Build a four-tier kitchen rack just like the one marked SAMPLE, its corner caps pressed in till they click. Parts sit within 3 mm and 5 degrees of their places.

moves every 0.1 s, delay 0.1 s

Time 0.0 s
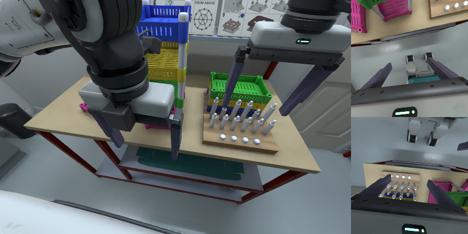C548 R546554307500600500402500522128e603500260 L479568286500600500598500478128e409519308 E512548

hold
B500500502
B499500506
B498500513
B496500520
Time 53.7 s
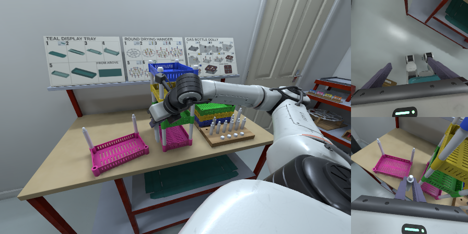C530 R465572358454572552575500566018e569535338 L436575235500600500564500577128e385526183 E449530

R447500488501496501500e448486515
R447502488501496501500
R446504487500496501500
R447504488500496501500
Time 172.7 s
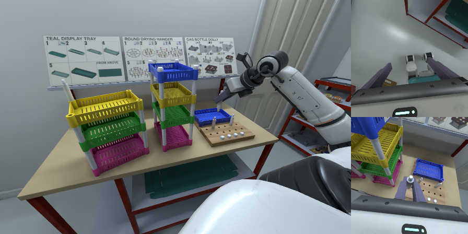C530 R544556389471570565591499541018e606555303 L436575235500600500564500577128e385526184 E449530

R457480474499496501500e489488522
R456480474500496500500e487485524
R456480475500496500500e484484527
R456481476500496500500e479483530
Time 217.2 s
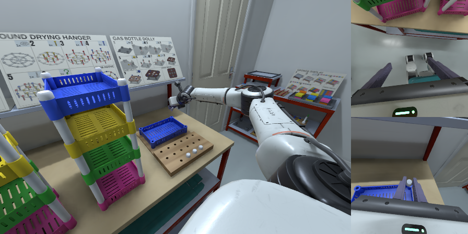C530 R490596450470562572593501537022e555539343 L436575235500600500564500577128e385526183 E449530

R499533518501508499500
R501529509501504500500
R502522504
R502512501
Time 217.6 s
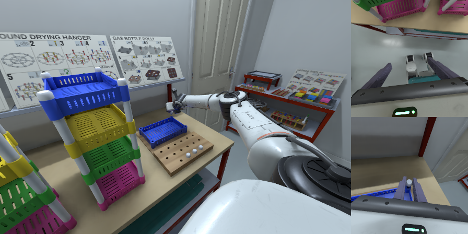C530 R489608456476562575595501530022e545545345 L436575235500600500564500577128e385526183 E449530

hold
hold
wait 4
R501499500
hold
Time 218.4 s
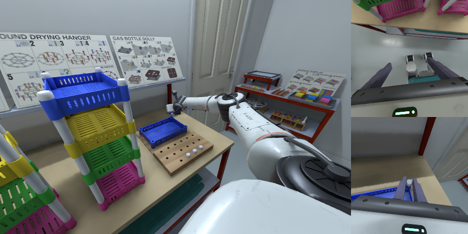C530 R490609456476562575595501530022e545545345 L436576235500600500564500577128e385526183 E449530

hold
hold
R498502500
R498505499
R498506499
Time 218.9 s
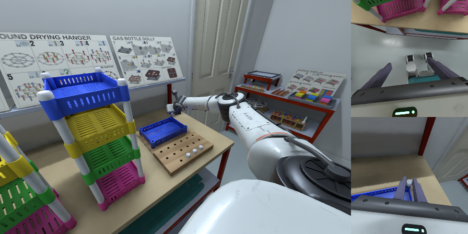C530 R489609455476562575595501530022e544546345 L436576235500600500564500577128e385526183 E449530

R499507500
R500508500
R501510500
R500510500
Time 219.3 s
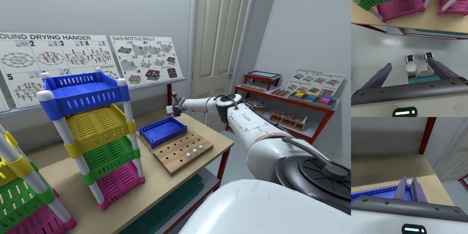C530 R489613455476562575595500530022e543547344 L436576235500600500564500577128e385526183 E449530

R500510499
R500514499
R500518499
hold
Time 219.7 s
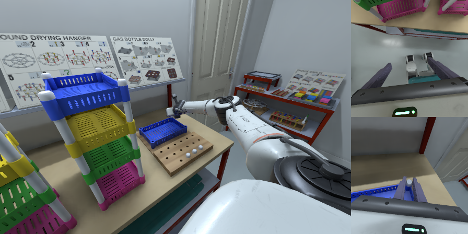C530 R489614456475560576595501530022e542549345 L436576236500600500564500577128e385527184 E449530

hold
R500513498
R500509498
R500504499
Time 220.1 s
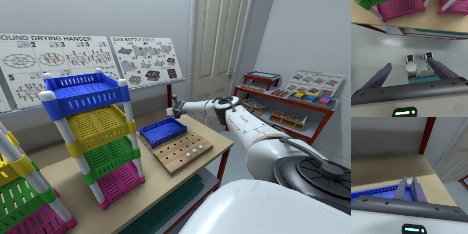C530 R489614456476560576595500530022e543548345 L436576236500600500564500577128e385527184 E449530

R500500499498500499500
R500497499
R500495499
hold
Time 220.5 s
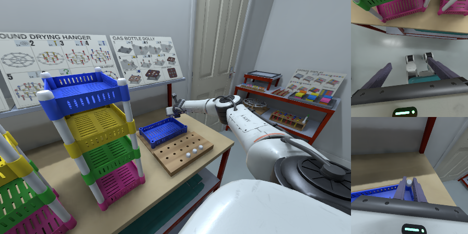C530 R489613455476562575595500530022e543547344 L436575235500600500564500577128e385526183 E449530

hold
R499499500
hold
R500499500
hold
R500501500
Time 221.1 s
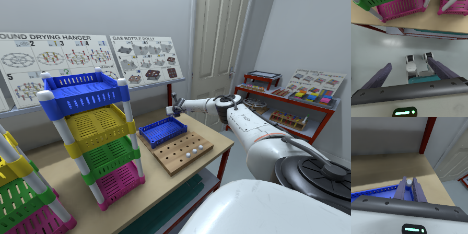C530 R489612455476562575595500530022e543547344 L436575235500600500564500577128e385526183 E449530

R500503500
R499503500
R500503500
R500502500500500500514
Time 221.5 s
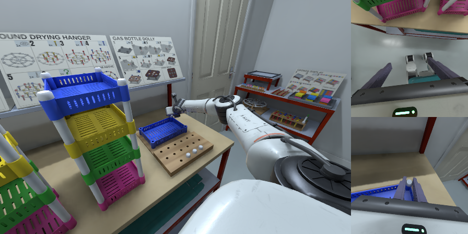C530 R489614455476562575595500530022e543548344 L436576235500600500564500577128e385526183 E449530

R501501500501500500512
hold
R501500501500500500500
R501496497
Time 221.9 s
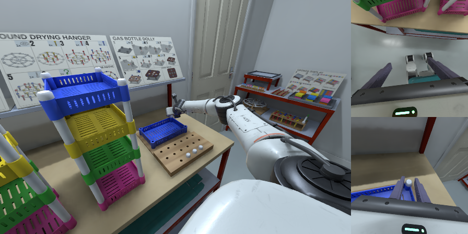C530 R489614455476562575595500530034e543548344 L436576235500600500564500577128e385526184 E449530

R503489490e517487499
R507480482
R509474475500499500500
R510474468499496500500
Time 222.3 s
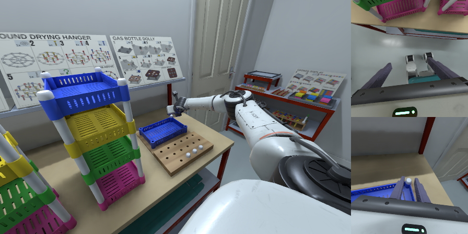C530 R492606448476561575595500530034e555542343 L436575235500600500564500577128e385526184 E449530

R512478460499493500500
R514485454499489499500
R514491451498486499500
R514498450497484499500
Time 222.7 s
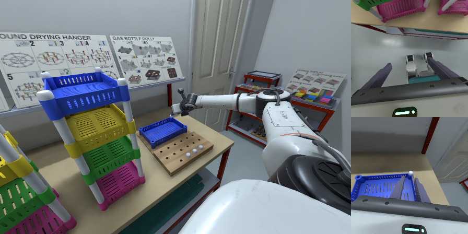C530 R497599429466563570590500544034e577541335 L436575235500600500564500577128e385526184 E449530

R514504451498482499500
R514507453498482499500
R515508454498482499500
R515509454498482499500e528508470
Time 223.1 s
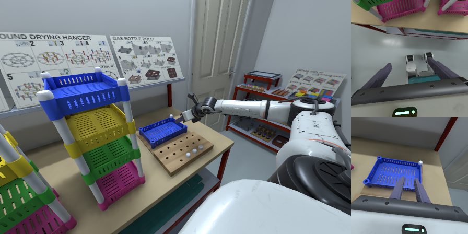C530 R504601408450565557575500566034e593543322 L436575235500600500564500577128e385526183 E449530

R514510456498482499500
R513511457498482498500
R513512457498482498500
R514511457498481498500e516509474
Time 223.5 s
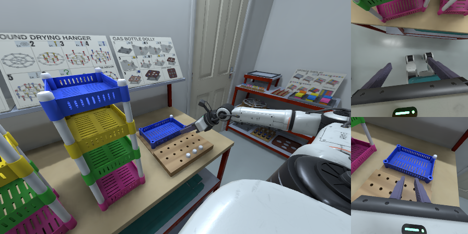C530 R510606387438568539553500585034e603546309 L436576235500600500564500577128e385527183 E449530

R515510456498481498500e515511473
R515509456499482499500e513510473
R514509457499483499500e512509473
R512509463499485498500e507508481
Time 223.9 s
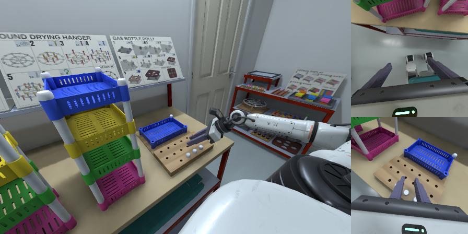C530 R517610368432570522530500595034e609550297 L436575235500600500564500577128e385526184 E449530

R508507474499489499500
R505504485499493499500
R502502494
hold
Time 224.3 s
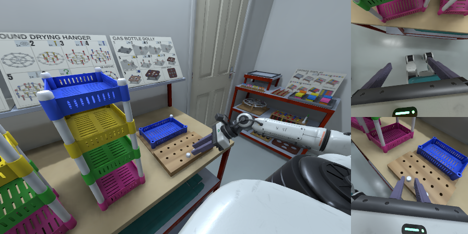C530 R518611362431571515522500598034e610551293 L436575235500600500564500577128e385526184 E449530

R500500500
hold
R495506501
R486516504
R482520505
